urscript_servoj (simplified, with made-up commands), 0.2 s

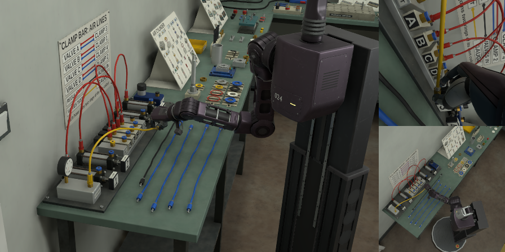R joints -17 8 36 118 -25 -63 13, 268 -503 58, -19 -53 -83, 69 -67 27, 3, tips 14 28 104, 18 48 105, 6 38 53, -8 34 48, -17 32 46. Torso joints 770. Base. Camera 1131 990 924, -50 -74 -45, -84 55 3
servoj([-0.2988, 0.1385, 0.6323, 2.0559, -0.4378, -1.1062, 0.2343])
rq_move(246)
set_thumb([0.014, 0.028, 0.104])
set_index([0.018, 0.048, 0.105])
set_middle([0.006, 0.038, 0.053])
set_ring([-0.008, 0.034, 0.048])
set_little([-0.017, 0.032, 0.046])
set_torso([0.770])
set_base([0.000, 0.000, 0.0000])

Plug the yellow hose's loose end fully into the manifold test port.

servoj([-0.4325, 0.1933, 0.6543, 2.1180, -0.2833, -0.9944, 0.4930])
rq_move(255)
set_thumb([0.018, 0.046, 0.097])
set_index([0.017, 0.033, 0.098])
set_base([0.000, 0.000, 0.0003])
